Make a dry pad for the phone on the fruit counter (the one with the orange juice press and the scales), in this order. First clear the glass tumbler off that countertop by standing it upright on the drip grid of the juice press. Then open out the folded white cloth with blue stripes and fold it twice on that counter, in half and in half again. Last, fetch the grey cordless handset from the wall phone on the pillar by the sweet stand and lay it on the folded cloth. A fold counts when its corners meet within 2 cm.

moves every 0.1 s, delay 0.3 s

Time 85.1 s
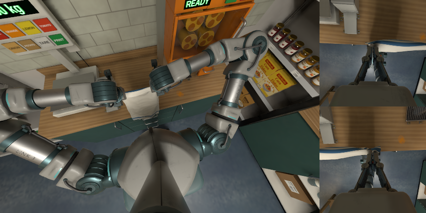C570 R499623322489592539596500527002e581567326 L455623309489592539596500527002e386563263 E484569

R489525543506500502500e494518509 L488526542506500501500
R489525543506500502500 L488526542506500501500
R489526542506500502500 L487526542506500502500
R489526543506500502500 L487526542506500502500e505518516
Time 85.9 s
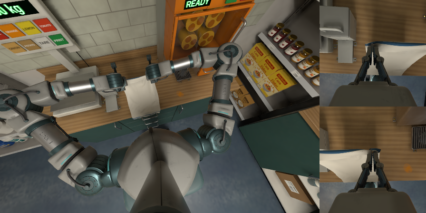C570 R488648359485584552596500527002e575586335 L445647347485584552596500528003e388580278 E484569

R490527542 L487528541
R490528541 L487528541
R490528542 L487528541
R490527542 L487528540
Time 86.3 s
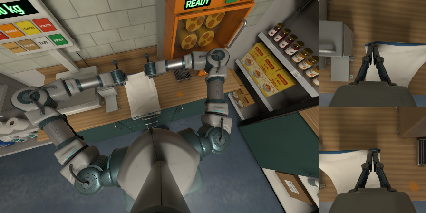C570 R483660377484582556596500527002e569595338 L440660365484582555596500528003e391589285 E484569

R490527541 L487528540
R490527541 L487528540
R491527541 L488528540
R492526538 L489526536
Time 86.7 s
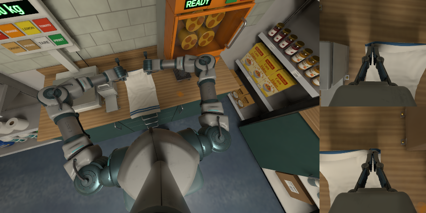C570 R478674395484582555596500528002e560605340 L435673383484582556596500528003e398600292 E484569

R493524532 L490524531
R495519523 L492519522
R498513515502501500500 L494514513501500501500
R500506506 L496506506
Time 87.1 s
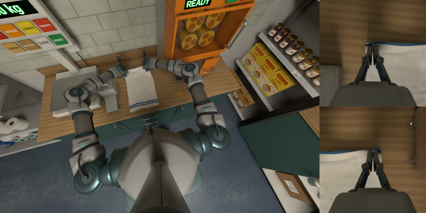C570 R473687413484582555596500528002e545617338 L430687400484582556596500528003e410613299 E484569

R502500501 L498502500
hold
hold
R503489493 L500493492
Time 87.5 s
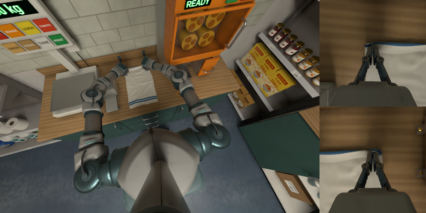C570 R471694420484581556596500528002e534625335 L428693408484581557596500527002e419622303 E484569

R505478485499500500500 L503482485499500500500
R508465477498500500500 L505466477498500499500
R510457471497500499500 L506457470497499499500
R510454467497500499500 L507454467496499499500e478463490
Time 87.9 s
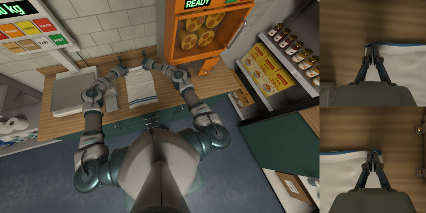C570 R471693419484581557596500527002e536624335 L428692407484581557596500527003e418620302 E484569

R510457466496500499500e522467503 L508456467496500499500
R510459466495501499500 L508457466496500499500
R510458466495501498500 L508458465495499499500
R511462462494500498500 L509462463493499499500
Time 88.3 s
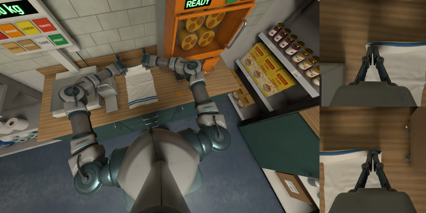C570 R475677408484582554596500528002e551610339 L431677396485582555596500527002e406605297 E484569

R511465460492500498500 L510465461492499498500
R512479456489500496500 L512478456488500497500
R512495453486500495500 L512494453486500496500
R511514455485500495500 L510513455485499496500
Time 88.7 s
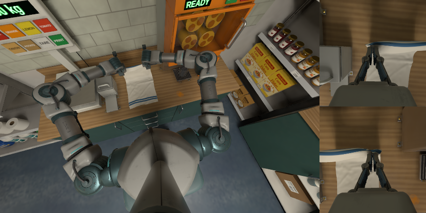C570 R479661393486586549596500528002e561597339 L435661381486586549596500527002e398592291 E484569

R510527458484500496500 L509526458484500496500
R510533460484501496500 L509533460484500496500
R510534460485500496500 L510534460485500496500
R510534461486500496500 L510534460486500496500
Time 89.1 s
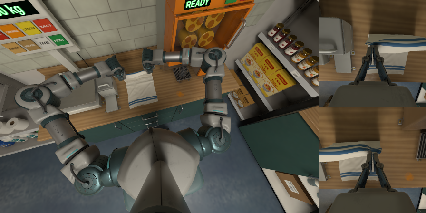C570 R484659375491594533596500528002e566594339 L440659362491594533596499528002e393588286 E484569

R510533463487500496500 L510532463487500497500
R509527470490500497500e498514501 L508526470489500497500e502513504
R507518479493500498500 L506518479493500498500e502508503
R504508489496500499500 L503507489497500499500e500506501
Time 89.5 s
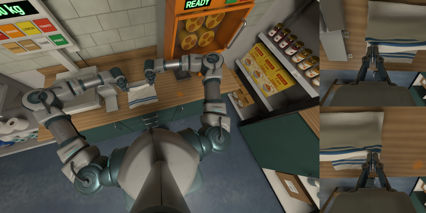C570 R488674358496599512596500527002e568601339 L444674345497599512596500527002e390595286 E484569

hold
hold
R500498499 L500499499
hold
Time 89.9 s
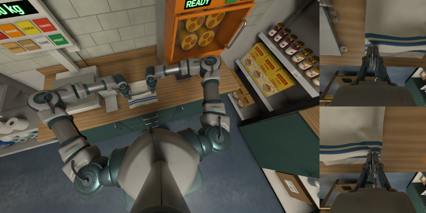C570 R491683348500600500596500527002e568605339 L447682336500600501596500527002e390599286 E484569

hold
hold
R500499500 L500499500
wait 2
L500498499
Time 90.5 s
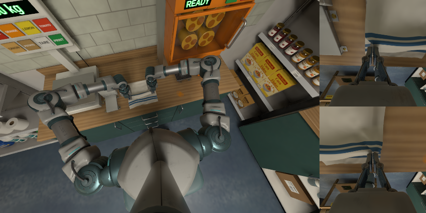C570 R491683348500600500596500527002e568605339 L447682336500600501596500527002e390599286 E484569

hold
R502502495 L501501495
R503508489 L503507489
R504512484 L504512483
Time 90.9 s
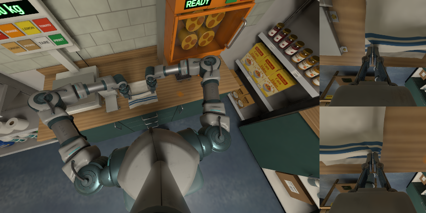C570 R490683349500600500596500527002e567605339 L447683336500600501596500527002e390599286 E484569

R505514481 L505514481
R505514480 L505514481
R505513482 L505514482499500500500
R505512485 L505512484
